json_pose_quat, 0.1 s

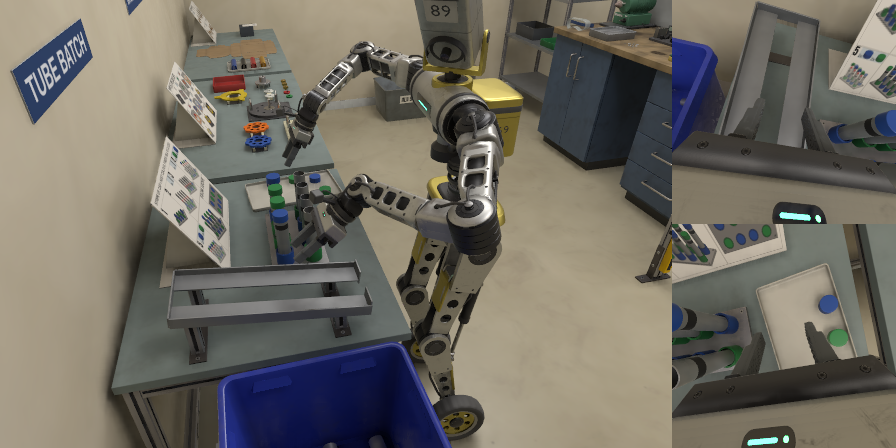R 478 -287 973, 50 4 -86, 7 -100 0, 56. L 476 266 1001, 76 5 -64, 6 -100 0, 53. Base. Camera 482 1165 1665, -9 -83 -55, -99 13 -4
{"right": {"position": [0.478, -0.287, 0.973], "rotation": [0.010, -0.965, -0.034, -0.260], "gripper": 0.056}, "left": {"position": [0.476, 0.266, 1.001], "rotation": [0.014, -0.906, -0.027, -0.421], "gripper": 0.053}, "base": [0.000, 0.000, 0.000]}

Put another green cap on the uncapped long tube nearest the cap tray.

{"right": {"position": [0.469, -0.339, 0.937], "rotation": [0.009, -0.965, -0.033, -0.259]}, "left": {"position": [0.476, 0.266, 1.000], "rotation": [0.014, -0.907, -0.027, -0.421]}}
